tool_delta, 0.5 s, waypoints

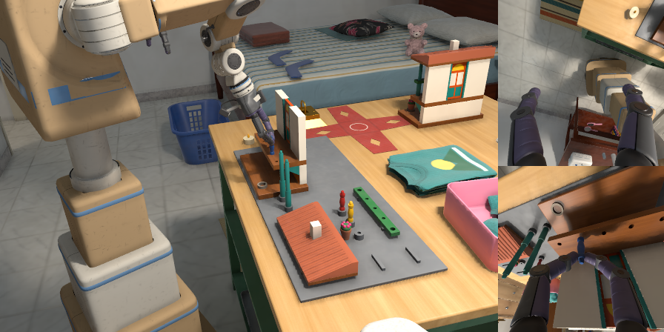R 22 533 1143, 41 91 -3, 13 -2 99, 6, tips 0 -11 145, 0 12 146. L -321 348 1513, 0 100 0, 56 0 -83, 126, tips 0 75 146, 0 -74 147. Base. Camera 1457, -3 47 88, 100 7 0

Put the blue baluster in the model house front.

R501500500500500500505t500497500i500503500 L500500500500500500500 B500500500
